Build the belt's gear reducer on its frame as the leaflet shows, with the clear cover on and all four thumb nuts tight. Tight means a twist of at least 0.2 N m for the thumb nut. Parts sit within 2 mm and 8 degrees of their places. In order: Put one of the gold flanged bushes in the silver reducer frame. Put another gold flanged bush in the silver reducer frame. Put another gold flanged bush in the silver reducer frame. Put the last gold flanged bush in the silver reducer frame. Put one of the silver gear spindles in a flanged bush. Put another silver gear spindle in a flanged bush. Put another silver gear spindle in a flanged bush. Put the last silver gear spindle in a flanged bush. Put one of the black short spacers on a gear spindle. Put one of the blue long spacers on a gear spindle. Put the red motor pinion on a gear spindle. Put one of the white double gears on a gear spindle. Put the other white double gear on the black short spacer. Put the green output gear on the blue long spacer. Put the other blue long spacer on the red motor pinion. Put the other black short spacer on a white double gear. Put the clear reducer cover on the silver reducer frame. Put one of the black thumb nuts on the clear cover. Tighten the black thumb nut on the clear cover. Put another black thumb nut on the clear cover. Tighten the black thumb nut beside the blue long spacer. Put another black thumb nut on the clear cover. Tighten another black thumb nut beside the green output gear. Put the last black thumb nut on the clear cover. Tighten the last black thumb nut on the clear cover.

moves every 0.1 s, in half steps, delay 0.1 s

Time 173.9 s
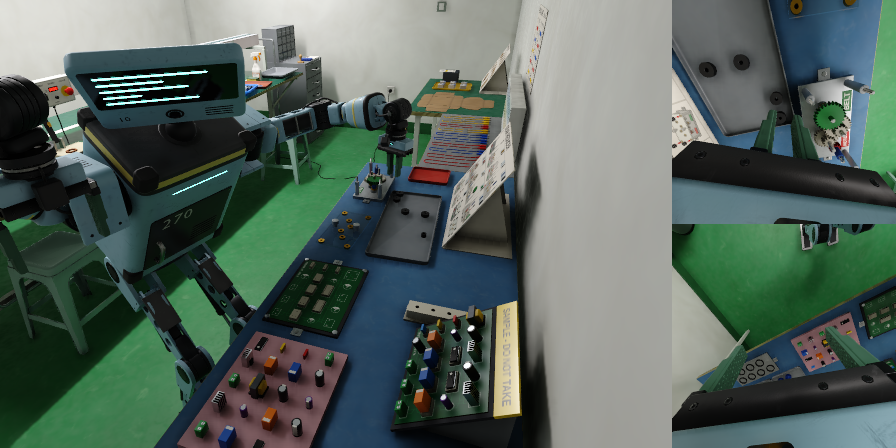C531 R396589380500600500559500581110e323557393 L547646571500600500431500572022e489607613

L529500394500524500504e559510427
L529498394500524498500e554516422
L527500395500524500497e549518416
L527502395500524500500e545508413
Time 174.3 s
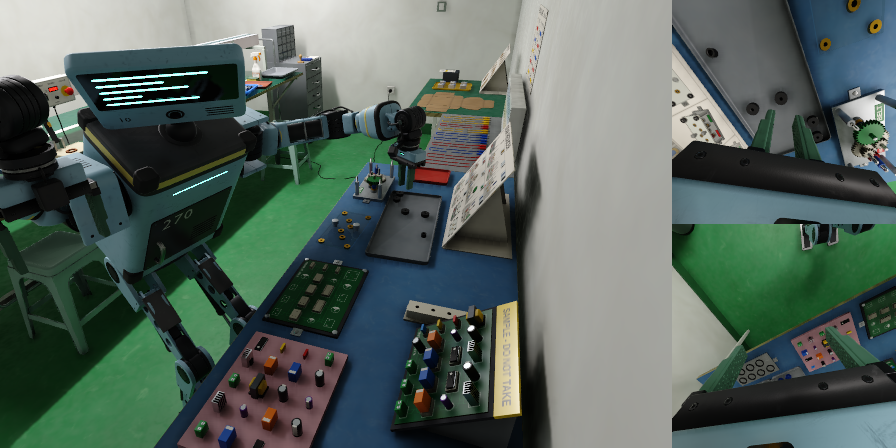C531 R396588380500600500559500581110e323557393 L554646547500600500445500584025e501610596

L527504395500524498500
L527508395500524498500
L524524409500522500500
L517550432500516500500
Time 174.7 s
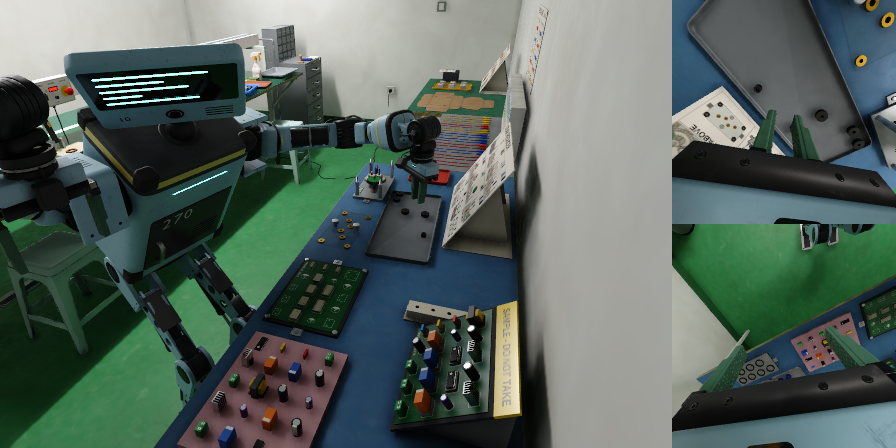C531 R396589380500600500559500581110e323557393 L560647524500600500461499592023e509611576

L510564461
L504562483498502498500
L502546498
L500526500
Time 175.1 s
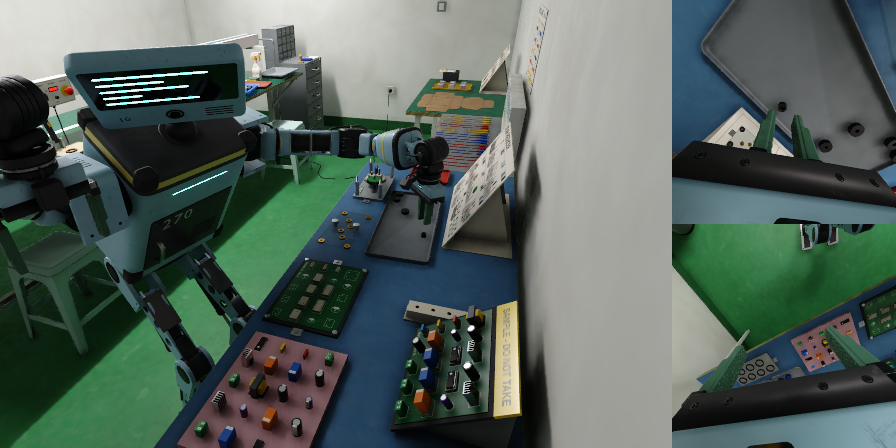C531 R396589380500600500559500581110e323557393 L562660517500600500466500594023e509616572

L500510500
L500504500
hold
hold
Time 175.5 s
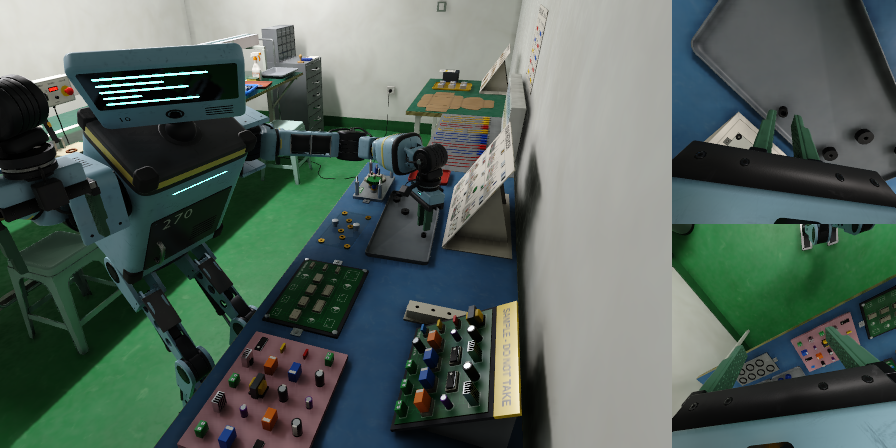C531 R396589380500600500559500581110e323557393 L562662517500600500466500594023e509617572

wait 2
L500506502
L502514502
L504526502
L504532500
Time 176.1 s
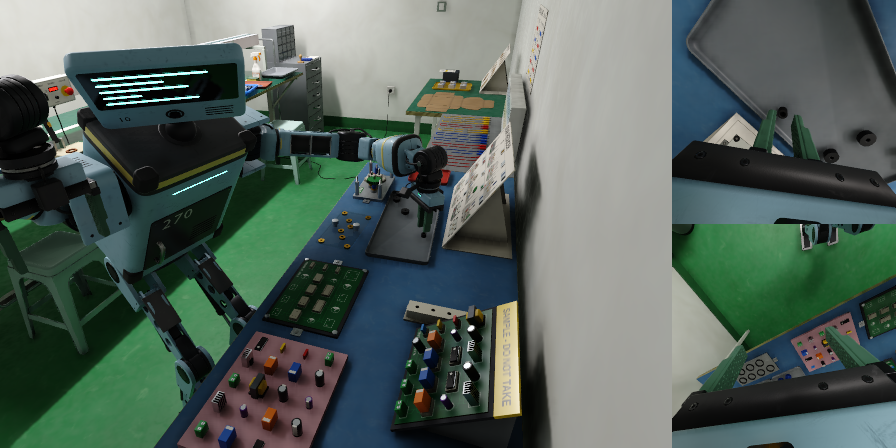C531 R396589380500600500559500581110e323557393 L563665517500600500466500594023e509618572

L502526500
L500518500
hold
L500502500
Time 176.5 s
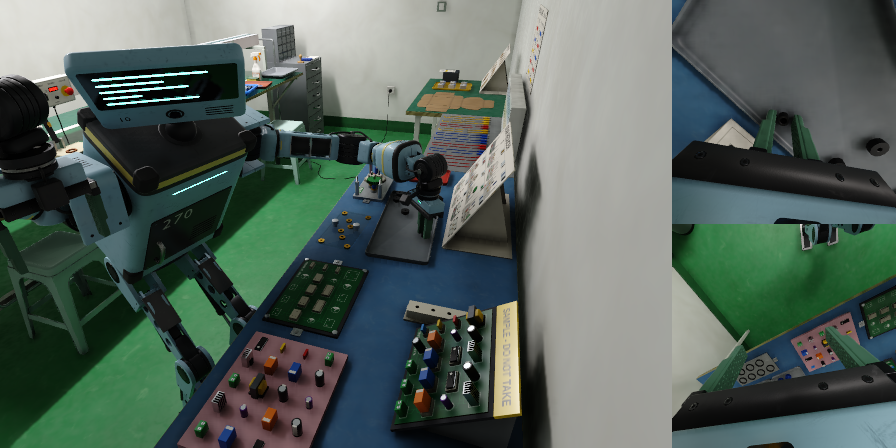C531 R396589380500600500559500581110e323557393 L563670517500600500466500594023e509620572

L500500500500500500477
hold
hold
hold
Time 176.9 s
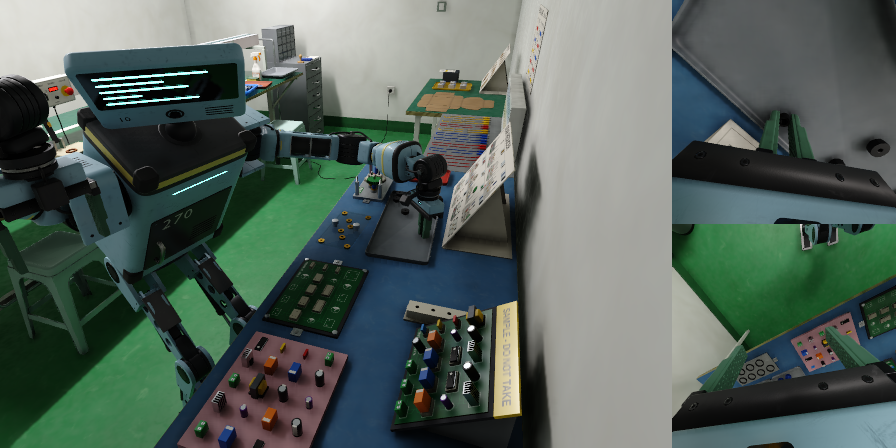C531 R396589380500600500559500581110e323557393 L563670517500600500466500594014e509620572

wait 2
L500488500
L500472500
L500448500
L498430504
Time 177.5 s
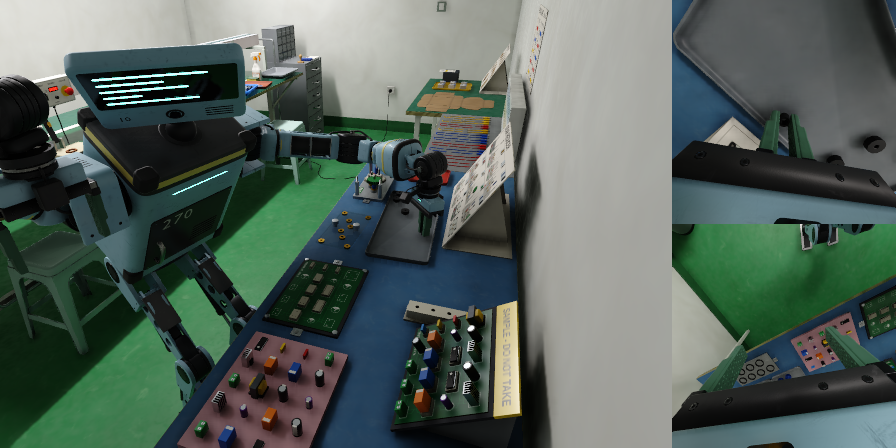C531 R396589380500600500559500581110e323557393 L563665517500600500466500594014e509617572

L494414521500498500500
L489414543500496500500
L481438570500490500500
L474468593500486502500
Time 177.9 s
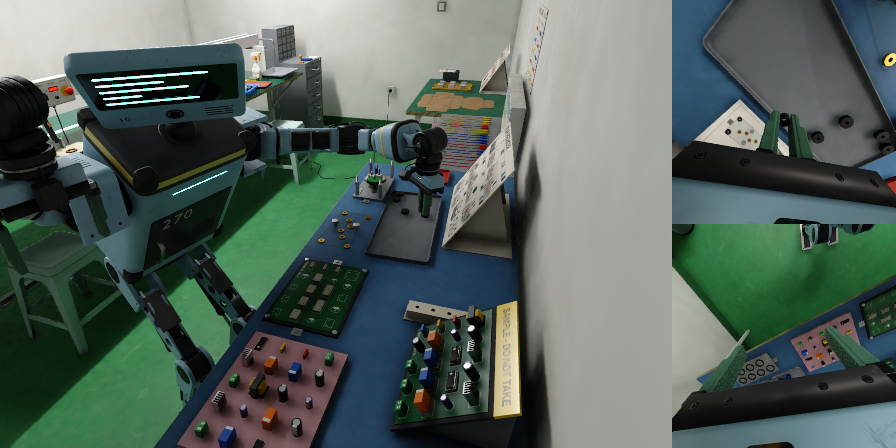C531 R396589380500600500559500581110e323557393 L561648524501600500464501593014e508611580

L471488604500484502500
L471498606500486502500
L471502608500486502500
L469500608500484500500
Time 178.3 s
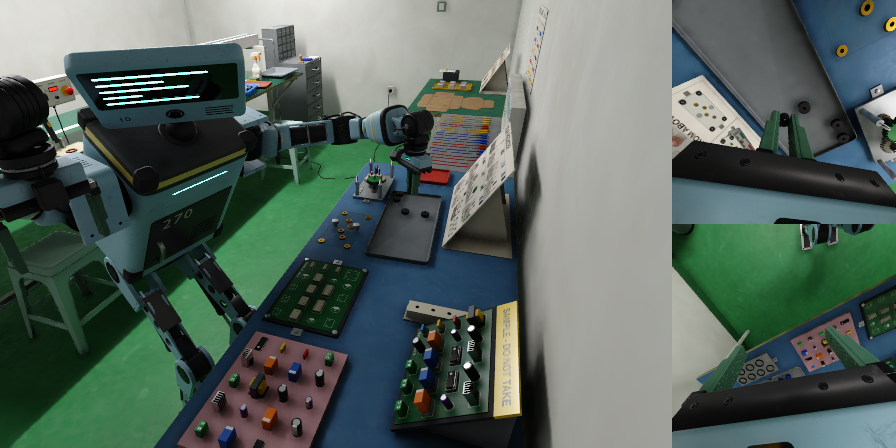C531 R396589380500600500559500581110e323557393 L554645546500600500454500589014e499610600

L469500606500484500500
L469500606500486502500
L471500606500486502500
L471500606500484500500
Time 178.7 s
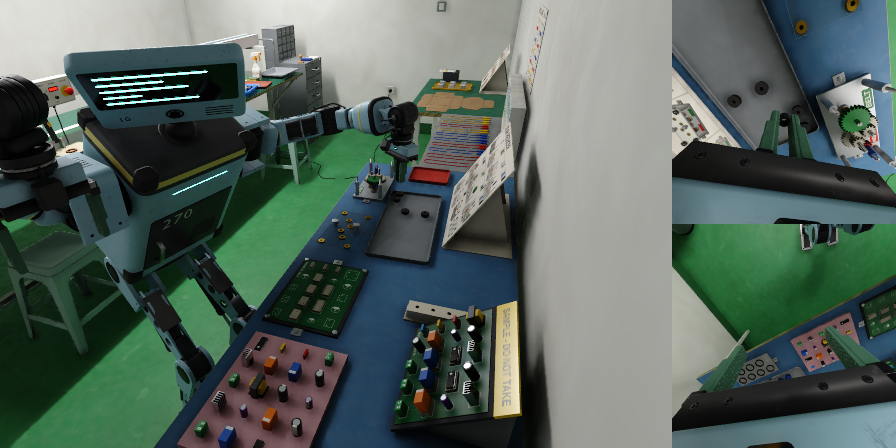C531 R396589380500600500559500581110e323557393 L547645570500600500444500583014e485606617

L471500606500484500500
L471500606500486500500
L471500602500486500500e438482541
L472502596502486502500
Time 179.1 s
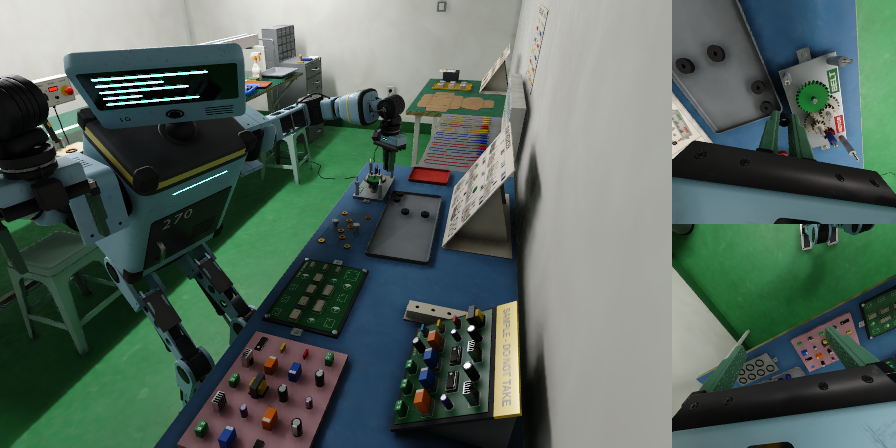C531 R396589380500600500559500581110e323557393 L540645593500600500435501576014e470600628

L480512575500490502500
L487520550500494500500
L493520525
L497514508
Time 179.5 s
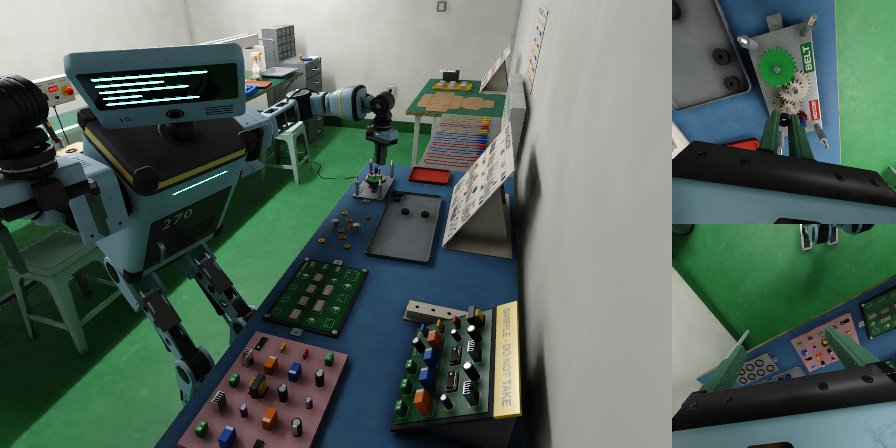C531 R396589380500600500559500581110e323557393 L536648607500600500430500571014e463598631

hold
hold
hold
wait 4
L500504500
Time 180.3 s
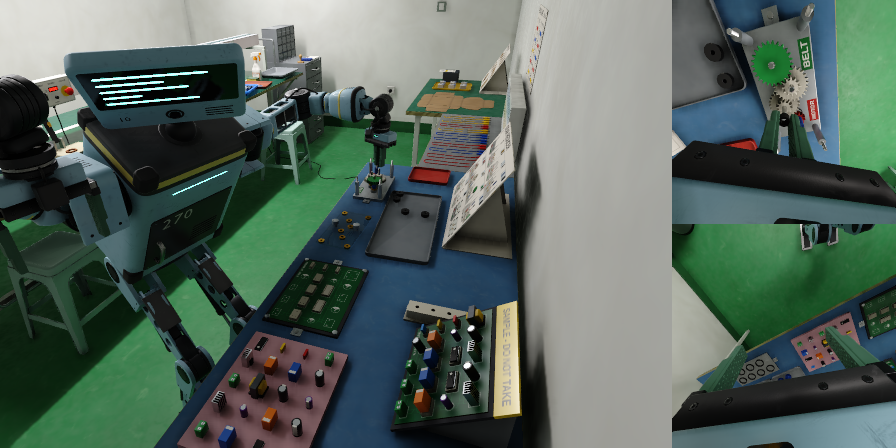C531 R396589380500600500559500581110e323557393 L536649608500600500430500571014e463598631

L500508500
L500510500
L498510502
L498510502
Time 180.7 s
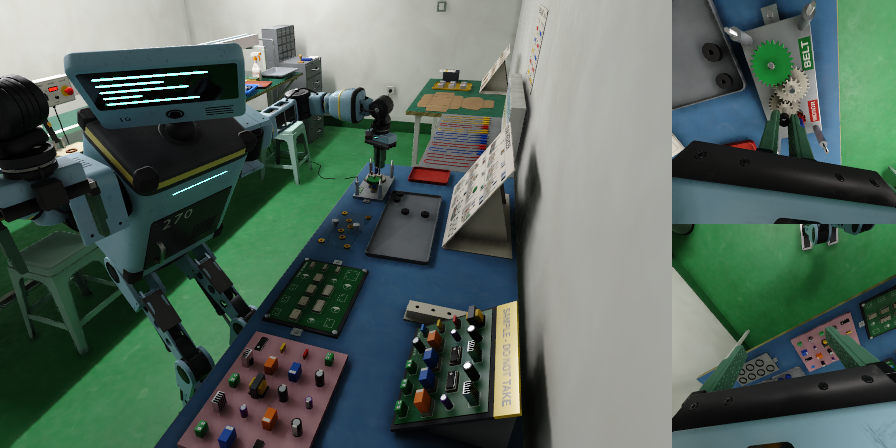C531 R396589380500600500559500581110e323557393 L536651608500600500430500571014e463598631

L500510500
L500512500
L500512500
L500510500
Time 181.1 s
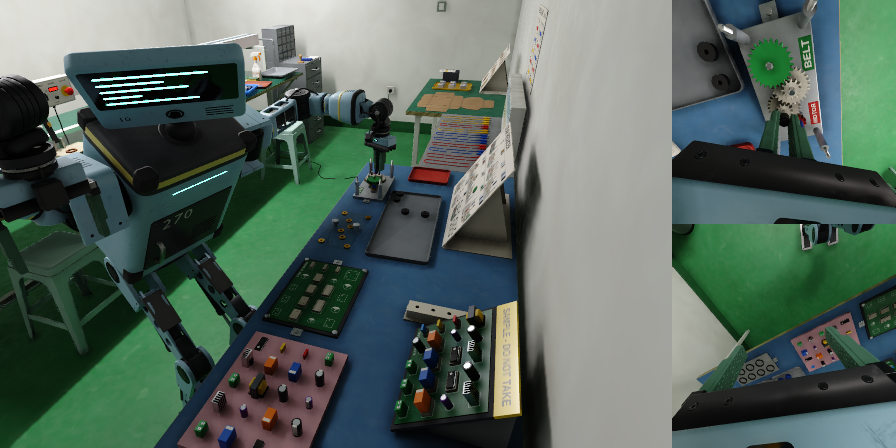C531 R396589380500600500559500581110e323557393 L536654608500600500430500571014e463598631

L500510500
L500510500
L500510500
L500510500
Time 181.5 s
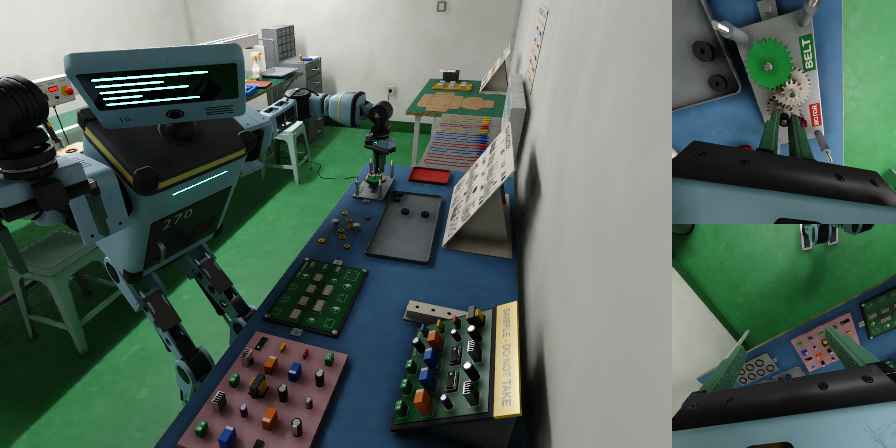C531 R396589380500600500559500581110e323557393 L536656608500600500430500571014e463598631

L500510500
L500508500
L500506500
L500504500
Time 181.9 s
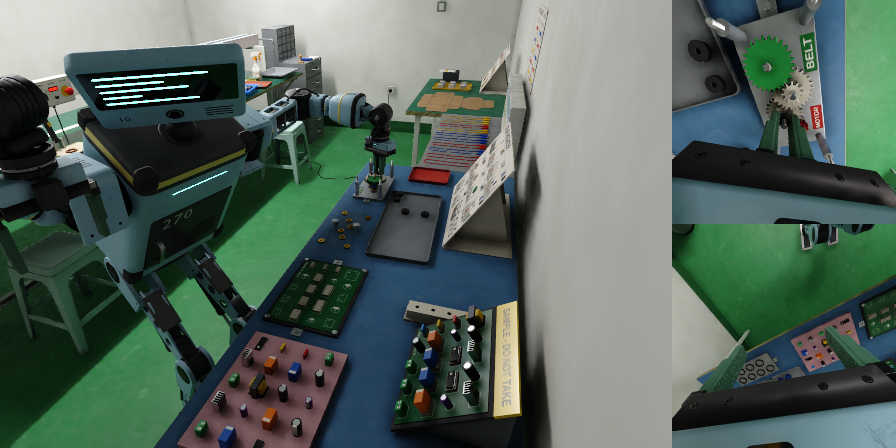C531 R396589380500600500559500581110e323557393 L536657608500600500430500571014e463598631

hold
hold
L500502500500500500514
L500502500500500500508
hold
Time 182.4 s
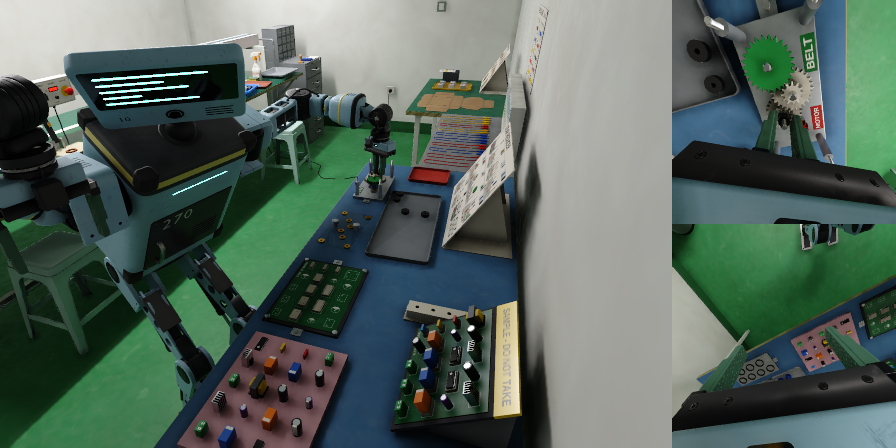C531 R396589380500600500559500581110e323557393 L536658608500600500430500571023e463598631

hold
L500494500
L500484500
L500468498
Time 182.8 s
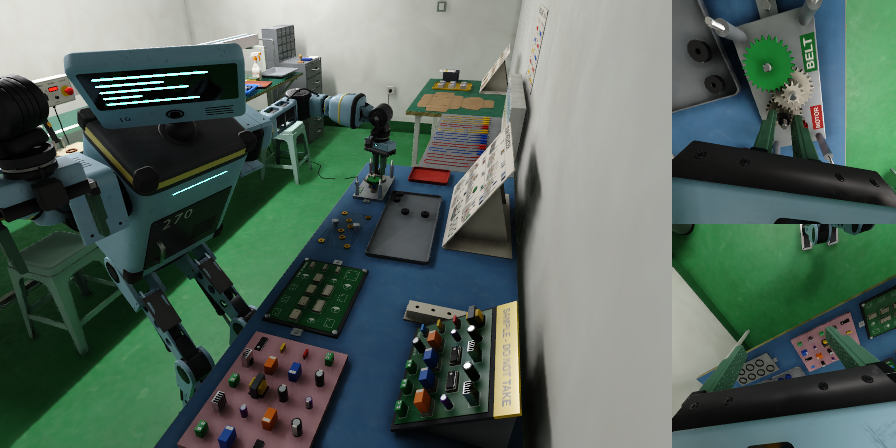C531 R396589380500600500559500581110e323557393 L536656608500600500430500571022e463598631

L497450492e502504500
L487448471500496500500e502504500
L476462440500490500500e500500500
L465480417500488500500e506502497
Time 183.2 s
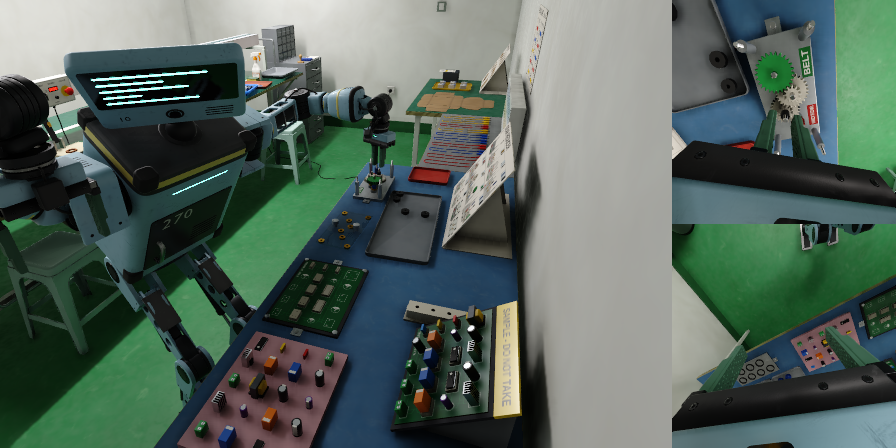C531 R396589380500600500559500581110e323557393 L533647601501600500427501568022e463598631

L460492408500488502500
L462498406500488502524
L462502406500486500500
L460500406500486500540
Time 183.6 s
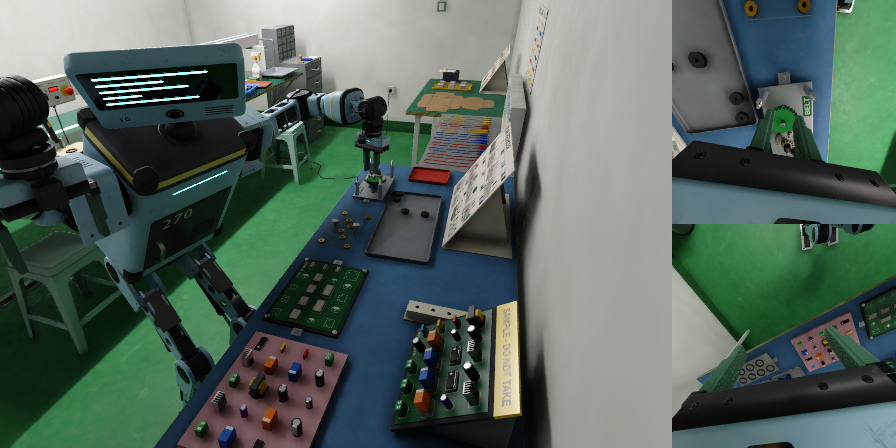C531 R396589380500600500559500581110e323557393 L525646580500600501421500561042e466599630

L460500406498486500534
L462500406498486500540
L462500406498486502538
L460500408500488502525
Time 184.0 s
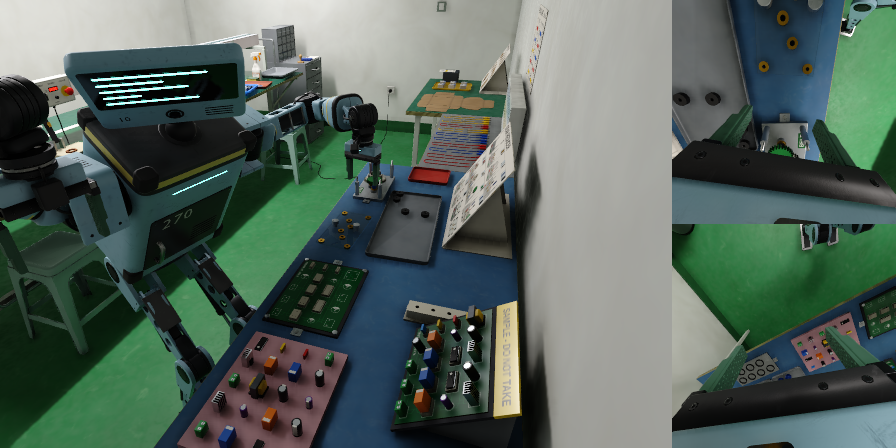C531 R396589380500600500559500581110e323557393 L518646562501600500415500553092e473601626

L460500408500488500500
L462504408500488500500
L462510408498486500500e562524437
L467528421498488500500e548520445
